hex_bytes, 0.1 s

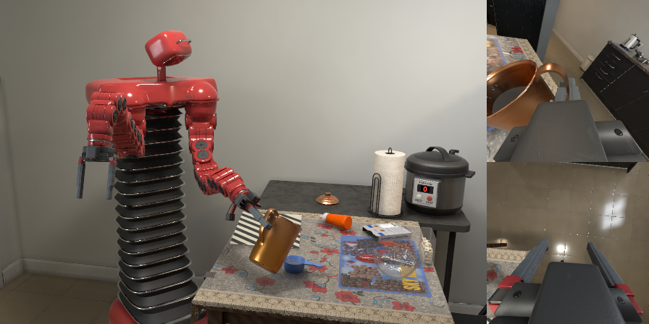R -424 432 1344, -4 92 -40, -98 4 20, 80. L 75 567 1455, 50 32 -80, -63 -50 -59, 4. Camera 779, 0 24 97, 100 0 0

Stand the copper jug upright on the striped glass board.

80080080080080080000083680A7DB83681081CFFF
